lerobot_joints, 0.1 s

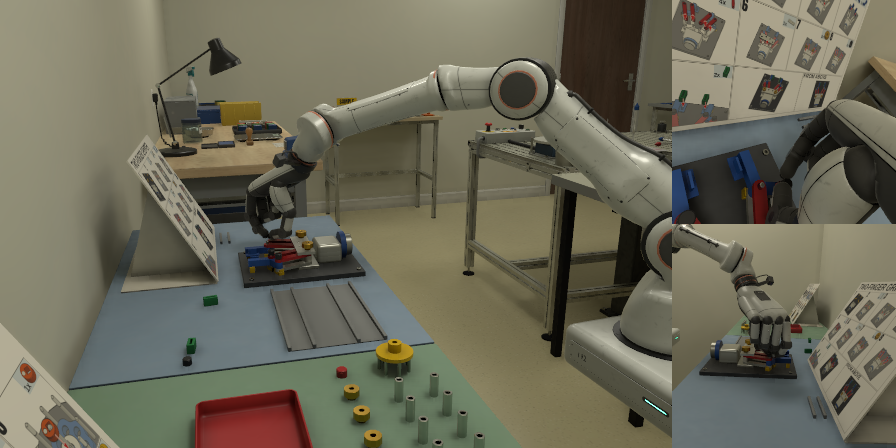R joints 45 42 65 -18 42 3, 635 -568 868, 3 2 -100, 58 -81 0, 0, tips 25 52 154, 26 81 156, 9 64 89, -15 61 79, -31 59 72. Torso joints 387. Base. Camera 853 692 1264, -28 -92 -28, -96 29 -2
{"j1.pos": 45.2, "j2.pos": 42.1, "j3.pos": 65.1, "j4.pos": -17.8, "j5.pos": 41.9, "j6.pos": 3.4, "grip.pos": 0, "thumb_x.pos": 24.8, "thumb_y.pos": 51.8, "thumb_z.pos": 154.1, "index_x.pos": 25.8, "index_y.pos": 80.6, "index_z.pos": 156.1, "middle_x.pos": 9.2, "middle_y.pos": 63.9, "middle_z.pos": 89.3, "ring_x.pos": -14.6, "ring_y.pos": 61.1, "ring_z.pos": 79.3, "little_x.pos": -31.1, "little_y.pos": 59.0, "little_z.pos": 71.9, "t1.pos": 386.6, "forward.pos": 0.0, "left.pos": 0.0, "turn_left.pos": 0.0}

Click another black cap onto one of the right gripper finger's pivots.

{"j1.pos": 45.3, "j2.pos": 42.0, "j3.pos": 65.6, "j4.pos": -17.6, "j5.pos": 41.3, "j6.pos": 3.5, "grip.pos": 0, "thumb_x.pos": 25.4, "thumb_y.pos": 58.0, "thumb_z.pos": 150.5, "index_x.pos": 27.0, "index_y.pos": 73.7, "index_z.pos": 152.6, "middle_x.pos": 9.2, "middle_y.pos": 63.2, "middle_z.pos": 88.9, "ring_x.pos": -15.0, "ring_y.pos": 61.6, "ring_z.pos": 78.9, "little_x.pos": -30.1, "little_y.pos": 58.4, "little_z.pos": 72.8, "t1.pos": 386.6, "forward.pos": 0.1, "left.pos": -0.1, "turn_left.pos": 0.0}
